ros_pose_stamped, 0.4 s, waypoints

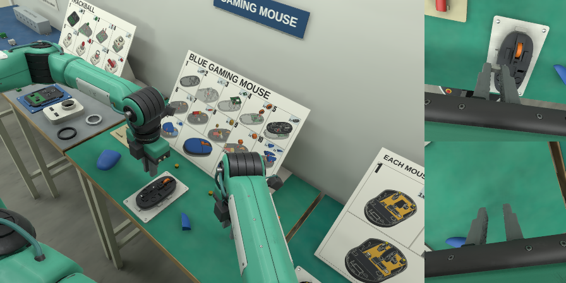R 452 -422 844, 0 0 -100, -45 -89 0, 23. L 463 -162 874, 0 0 -100, -14 -99 0, 13. Camera 75 -563 1478, 65 37 -67, 55 -83 7
right_pose: {position: {x: 0.4521, y: -0.4219, z: 0.8445}, orientation: {x: -0.972, y: 0.233, z: -0.001, w: 0.001}}
right_gripper: {position: 0.0233}
left_pose: {position: {x: 0.4625, y: -0.1623, z: 0.8741}, orientation: {x: -0.998, y: 0.070, z: -0.001, w: 0.001}}
left_gripper: {position: 0.0133}

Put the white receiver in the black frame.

right_pose: {position: {x: 0.4521, y: -0.4218, z: 0.8445}, orientation: {x: -0.972, y: 0.233, z: -0.001, w: 0.001}}
left_pose: {position: {x: 0.4390, y: -0.2045, z: 0.8654}, orientation: {x: -0.998, y: 0.067, z: -0.001, w: -0.003}}
left_gripper: {position: 0.0105}
